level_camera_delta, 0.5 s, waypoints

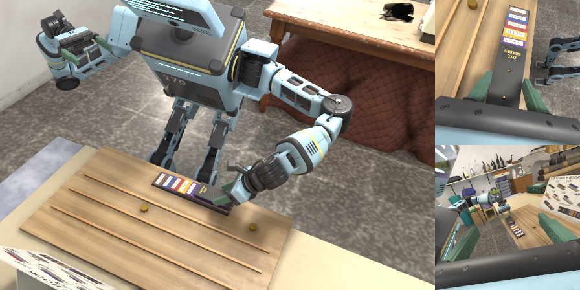R -341 643 1107, 74 7 -67, -67 4 -74, 110. L 89 912 789, -59 77 25, 40 1 92, 57. Camera 1723, 6 67 74, 100 -8 0

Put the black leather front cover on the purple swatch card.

R500500500500500500500 L500508500500500500490
